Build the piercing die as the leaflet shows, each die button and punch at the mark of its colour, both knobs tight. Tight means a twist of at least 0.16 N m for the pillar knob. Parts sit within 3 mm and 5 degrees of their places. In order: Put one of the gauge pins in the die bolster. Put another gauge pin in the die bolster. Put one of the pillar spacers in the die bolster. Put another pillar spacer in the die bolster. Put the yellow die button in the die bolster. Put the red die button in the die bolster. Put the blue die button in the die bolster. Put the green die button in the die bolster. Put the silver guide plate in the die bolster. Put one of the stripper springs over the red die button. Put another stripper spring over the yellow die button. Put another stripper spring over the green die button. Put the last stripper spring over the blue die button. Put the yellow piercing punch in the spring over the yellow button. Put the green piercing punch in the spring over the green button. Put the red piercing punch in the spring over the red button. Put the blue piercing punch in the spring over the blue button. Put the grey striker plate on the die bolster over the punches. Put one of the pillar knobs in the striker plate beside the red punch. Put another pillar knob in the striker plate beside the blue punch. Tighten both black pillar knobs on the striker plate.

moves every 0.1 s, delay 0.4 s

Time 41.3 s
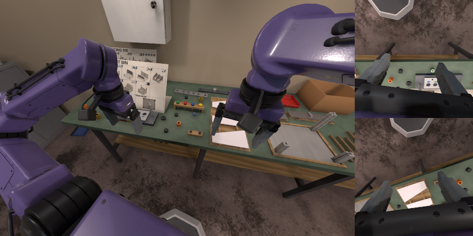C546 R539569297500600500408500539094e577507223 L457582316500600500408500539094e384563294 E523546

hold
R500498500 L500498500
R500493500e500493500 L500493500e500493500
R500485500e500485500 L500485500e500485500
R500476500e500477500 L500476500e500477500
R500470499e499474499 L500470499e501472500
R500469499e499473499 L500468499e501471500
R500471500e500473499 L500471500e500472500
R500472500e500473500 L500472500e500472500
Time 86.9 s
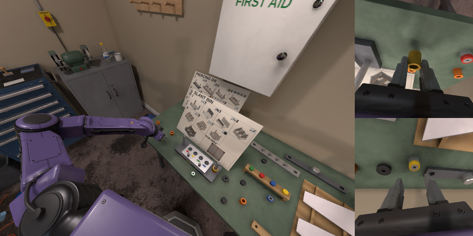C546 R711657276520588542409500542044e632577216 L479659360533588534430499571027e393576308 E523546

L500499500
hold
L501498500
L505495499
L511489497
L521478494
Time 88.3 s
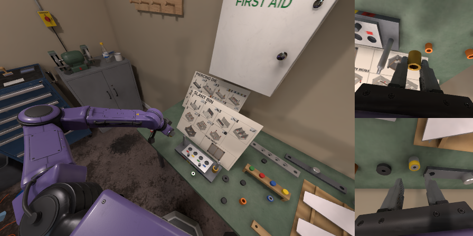C546 R711657276520588542409500543044e632577216 L493641356533588534430499571027e397571312 E523546

L520497494
L509501497
hold
hold
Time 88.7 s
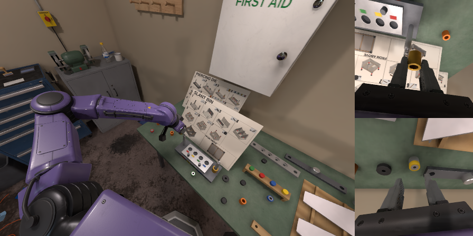C546 R711657276520588542409500543044e632577216 L508631352533588534430499571027e408563319 E523546

hold
hold
L500504499
L499509499
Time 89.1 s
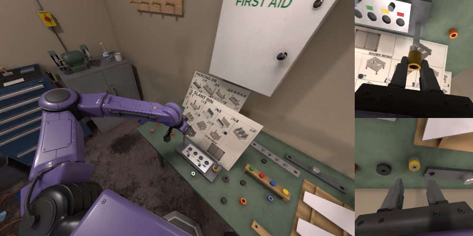C546 R711657276520588542409500542044e632577216 L512631350533588534430499571027e412562321 E523546

L499517499
L499522499
L500530499
L500537499
L500543500e506520506
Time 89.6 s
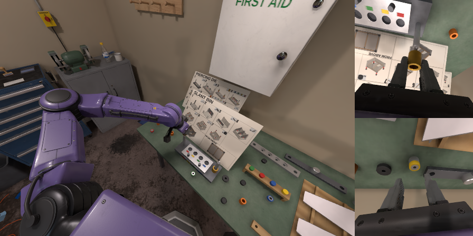C546 R711657276520588542409500542044e632577216 L511632350533588534430499571027e412563321 E523546

L500546500
L499544499
L499539500
L499528500
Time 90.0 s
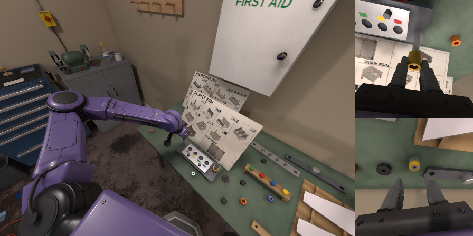C546 R711657276520588542409500542044e632577216 L511642350533588534430499571027e414566323 E523546

L500517500
hold
hold
hold
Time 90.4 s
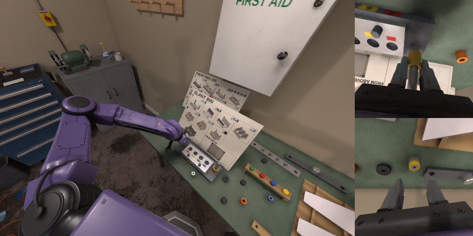C546 R711657276520588542409500543044e632577215 L511656350533588534430499571027e417572325 E523546

hold
E492502
E469508
E440516
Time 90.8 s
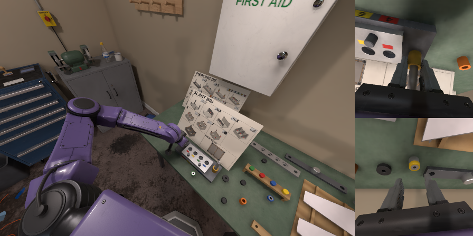C546 R711657276520588542409500543044e632577216 L511660350533588534430499571027e418574326 E523546

E419521
E419521
E441515
hold
hold
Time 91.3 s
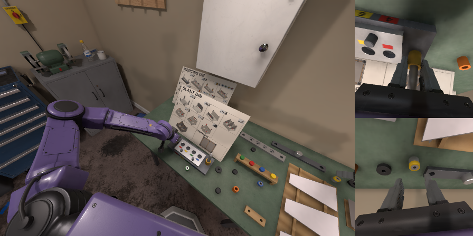C548 R702656306514588545404500529044e632576235 L494660351528588538420499560027e406573313 E515548

hold
hold
hold
hold
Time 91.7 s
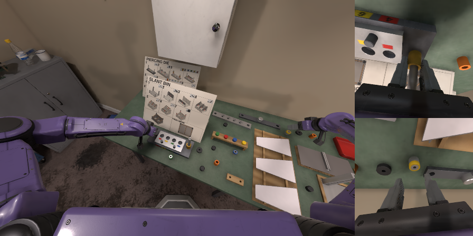C552 R678655354502588547400500505044e627575267 L465658347518588544408499539027e388572289 E501552

L500502499500500500514
L500502499500500500509
L500501500
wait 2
L500494500
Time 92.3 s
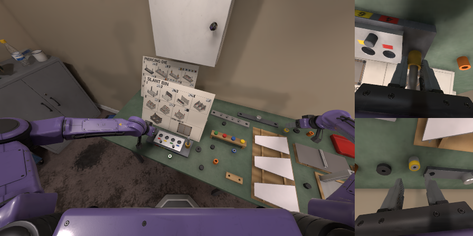C552 R677655355502588547400500504044e627575268 L464658346518588544408499538036e388572288 E500552

L500487500
R499500500 L500473500
R499499499 L500459499e493484491
R499499499 L500448499e491480488
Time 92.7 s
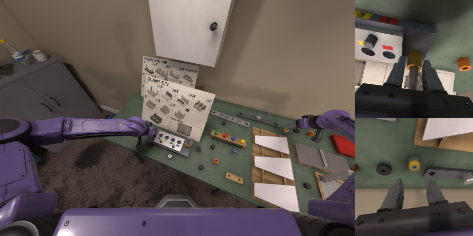C552 R677655355502588547400500504044e627575268 L464659346518588544408499538036e388572288 E500552

L498444499e492478487
L490449498498501501500e490480484
L480459496496503503504e487485480
L465479495493505505500e484494477
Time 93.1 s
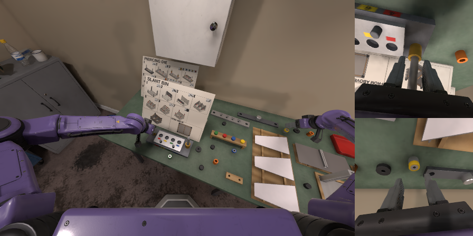C552 R676655355502588547400500504044e627575268 L464651346518588544408499538036e386569286 E500552

L451499495490507507504e483502476
L441517498489509509500e484511479
L437527501488510509500
L437531504487510509500
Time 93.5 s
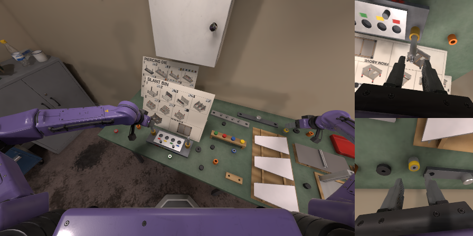C552 R676655355502588547400500504044e627575268 L461634346517589543408499539040e382562280 E500552

L437532506487509508500
L438532508487509508500
L438532510488510508500
L439531510488510507500e505509510
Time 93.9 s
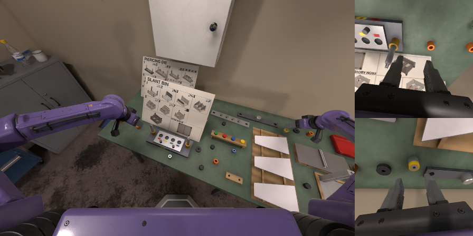C552 R676655355502588547400500504044e627575268 L444637345512594531413496549044e377565273 E500552

L442529510488509506500e506510511
L452523507490507505500e506510511
L466517505493506504500
L480509503
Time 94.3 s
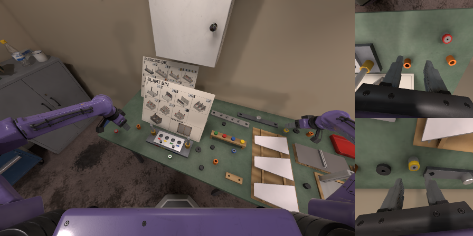C552 R676655355502588547400500504044e627575268 L422648347506599515419496559044e376567272 E500552

L491504501
hold
hold
hold
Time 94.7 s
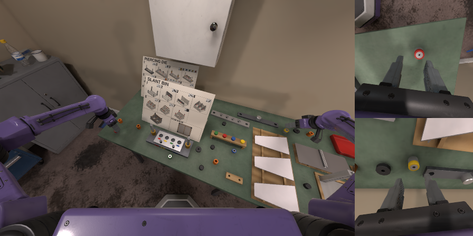C552 R677655355502588547400500504044e627575268 L405656350501600502425500567044e378570276 E500552

R499504499
R498509498
R497516498
R497520498
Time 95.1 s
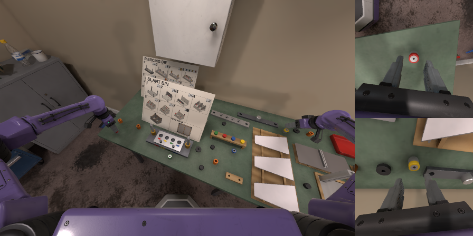C552 R676655355502588547400500504044e627575268 L402657350500600501426500568044e378571276 E500552

R498519498
R499514499
R499508500
hold
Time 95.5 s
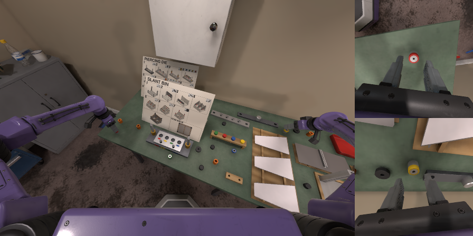C552 R676658354502588547400500504044e627575268 L403657350500600501426500568044e378571276 E500552

hold
hold
R500499500500500500460
R500499500500500500460
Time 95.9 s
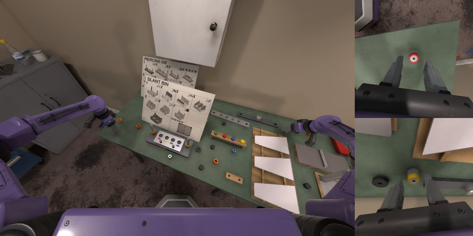C552 R675663354502588547400500504044e626578270 L403657350500600501426500568044e378571276 E500552

R500500499500500500477
hold
R500499500
R500495500
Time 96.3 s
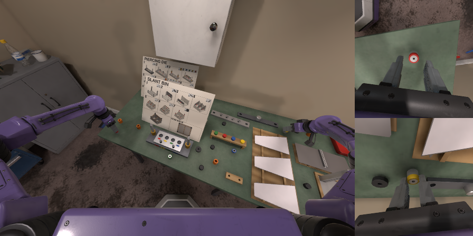C552 R675663354502588547400500504023e626578270 L403657350500600501426500568044e378571276 E500552

R500490500
R500483500
R500477500
R500477500
R500481500
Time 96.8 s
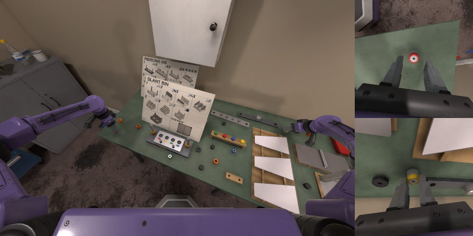C552 R675662354502588547400500504023e626578270 L402657350500600501426500568044e378571276 E500552

R500489500
hold
hold
hold
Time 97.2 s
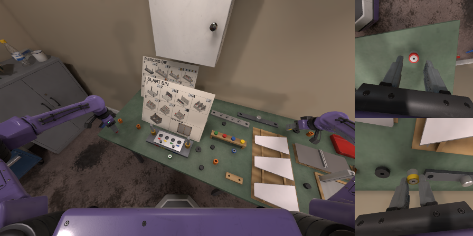C552 R676656354502588547400500504023e628574267 L403657350500600501426500568044e378571276 E500552

R492498499
R482497498
R465495497
R450494496e510486468
R439494494e510490465
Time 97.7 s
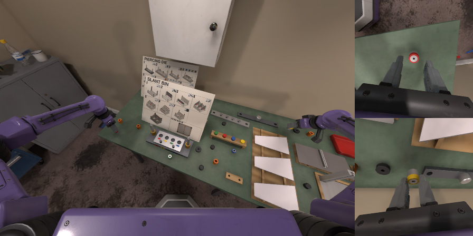C552 R675654354502588547400500504023e628573266 L403657350500600501426500568044e378571276 E500552

R433494493e509497465
R431493492e508507469
R429493492e507519469
R429493492e505530472
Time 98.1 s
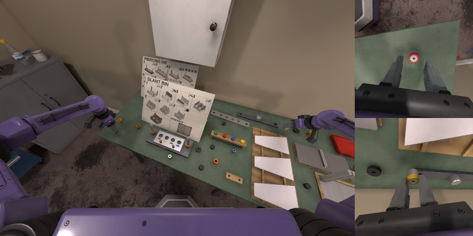C552 R666653353502588547400500505023e630569259 L402657350500600501426500568044e378571276 E500552

R431492491e503530481
R432492491e501519490
R433492491e500502499
R432493491e500486509
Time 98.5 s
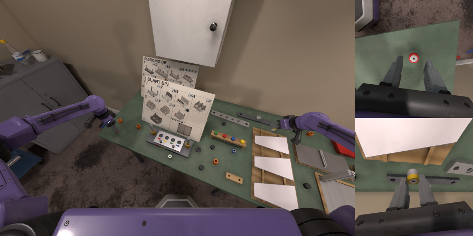C552 R643651351502588547400500504023e634570248 L403657350500600501426500568044e379571276 E500552

R432494491e498474518
R432494490e494465527
R432494490
R432493491
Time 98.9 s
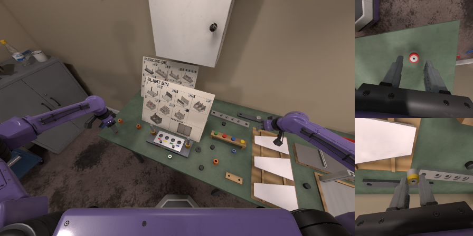C552 R619649348502588547400500504023e634577243 L402657350500600501426500568044e378571277 E500552

R432493491
R431493492
R431494492
R431494492
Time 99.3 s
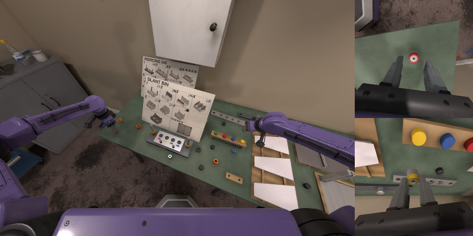C552 R596646345503588547400501505023e633566251 L403657350500600501426499568044e378571276 E500552

R432494492
R432493493e455480545
R432493494499500500500e452484543
R432495495
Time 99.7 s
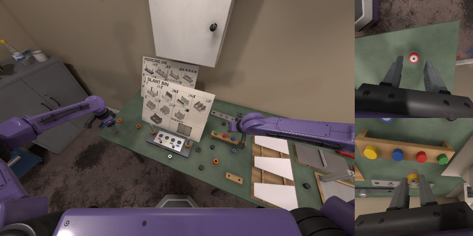C552 R573644342503588547400500505023e624553266 L403657350500600501426499568044e379571276 E500552

R432498495
R432502496
R432505497e441501532
R432507498500499501500
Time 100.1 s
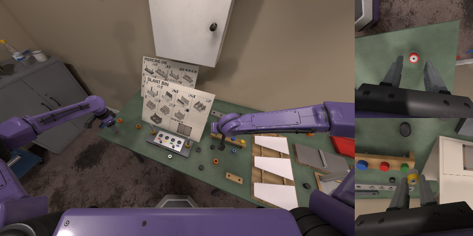C552 R550642339503589546400501505023e609545282 L403657350500600501426499568044e379571276 E500552

R432509499
R434513500e439514520
R435517501e440521517
R437520503e443525513
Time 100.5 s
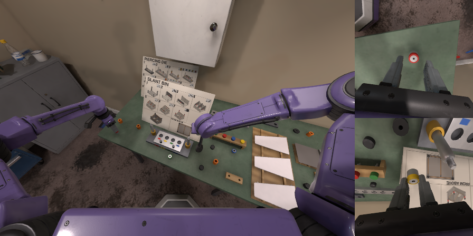C552 R527642338503589546400501505023e589542295 L403657350500600501426499568044e379571276 E500552

R441521504e447526509
R454517504e458523505
R468512504
R483506503
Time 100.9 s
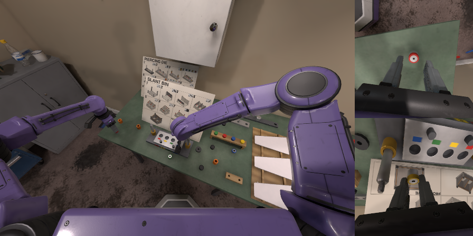C552 R504647337503589545400501504023e568546303 L403657350500600501426499568044e379571276 E500552

hold
hold
hold
hold
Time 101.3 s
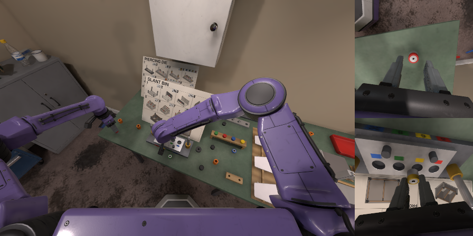C552 R486653338502589545400501504023e552554305 L403657350500600501426500568044e379571276 E500552

hold
hold
R501499501
hold
hold
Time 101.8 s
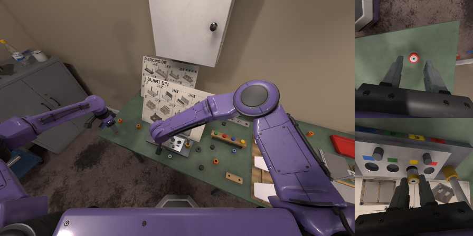C552 R485654339502589546400500504023e551555305 L403657350500600501426500568044e379571276 E500552

hold
R501502499
R501505499
R501510499
R500513499
R500512499
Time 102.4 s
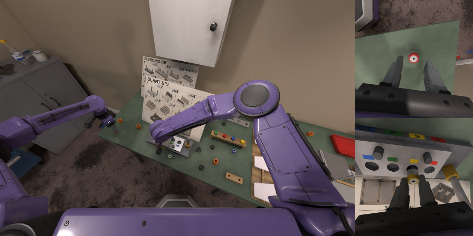C552 R485654339502589546400500504023e551555305 L403657350500600501426500568044e379571276 E500552

R500510500
hold
hold
hold
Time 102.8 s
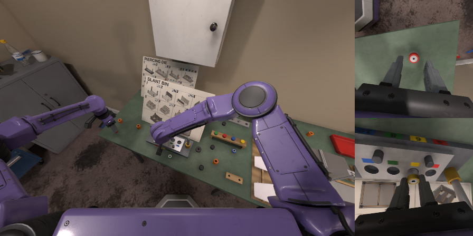C552 R485656339502589546400500504023e550556305 L403657350500600501426500568044e379571276 E500552

hold
R500502500500500500514
R500502500500500500508
hold
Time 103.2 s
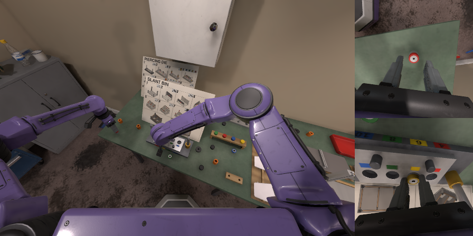C552 R485658339502589546400500504023e549558306 L403657350500600501426500568044e379571277 E500552

hold
hold
R501495499 L500499500500502500500
R501490500 L500499501499505500500
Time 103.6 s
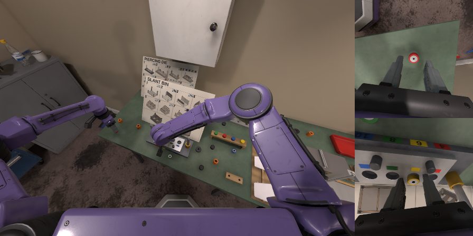C552 R485659339502589546400500504031e549558306 L403657350500600501426500568044e379571276 E500552

R503481500499500500500e509490499 L500499501499509500500
R507475500499500500504e514485498 L500500501500512501500
R519474501497500500500e526483498 L499500501500512501500
R533478501495500500503e537483498 L500500500500510500500
R548486501493500500500e550486497 L500499500
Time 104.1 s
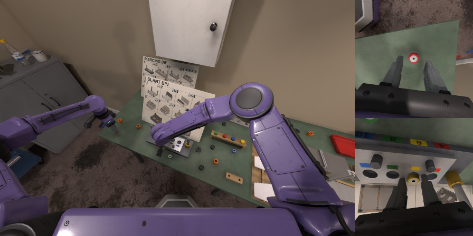C552 R485658339502589546400500504031e549557305 L403657350500600501428500569044e379571276 E500552

R558491499492500500504e557488494
R563494497491500500500e561492491
R564495493491501500503e563493486
R564496489491501500500e561496482 L500500500
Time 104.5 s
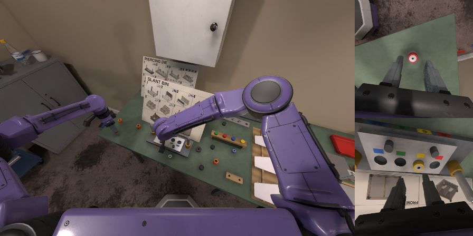C552 R490649339502590544400500504036e557552305 L402657351500600500438500578044e379571277 E500552

R564499486491501500500e559498478
R563503484491500500500e557502475
R562507483490500500500e554506473
R561511481490500500500e551509471
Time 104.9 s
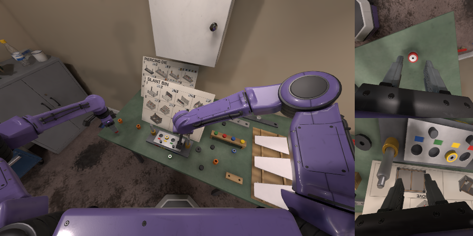C552 R510647338501594535400500504043e577548302 L402657351500600500439500579044e379571277 E500552

R561512480490500500504e549512468
R562514479491500500500e546514465
R562514479491500500497e545516461
R562514479491500499500e541518459
